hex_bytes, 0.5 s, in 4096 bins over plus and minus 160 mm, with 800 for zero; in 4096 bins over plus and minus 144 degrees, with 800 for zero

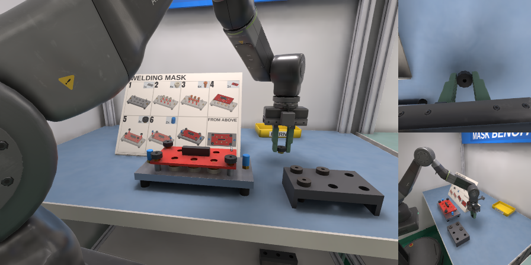R 240 216 572, 0 100 0, 99 0 -15, 26. Base. Camera 265, 0 28 96, 100 2 0

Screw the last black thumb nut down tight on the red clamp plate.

64C4D54C78018034DAFFF800800800
